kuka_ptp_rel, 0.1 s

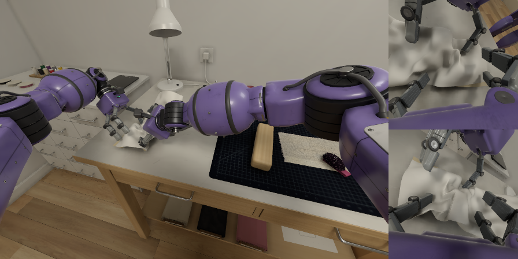R joints 124 24 -98 83 -126 24 25, 627 338 31, 37 70 -61, 91 -14 39, 125. L joints 87 71 -55 39 -53 106 -94, 621 389 23, -21 -68 -70, -96 3 26, 128. Torso joints 393. Camera 196 22 429, 75 21 -63, 26 -96 0

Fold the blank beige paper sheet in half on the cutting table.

R: PTP_REL {A1 0.00, A2 -0.03, A3 0.04, A4 0.04, A5 -0.07, A6 0.07, A7 0.05}
R: GRIP(125.0)
L: PTP_REL {A1 -2.72, A2 2.00, A3 1.50, A4 4.13, A5 1.42, A6 -3.79, A7 -0.57}
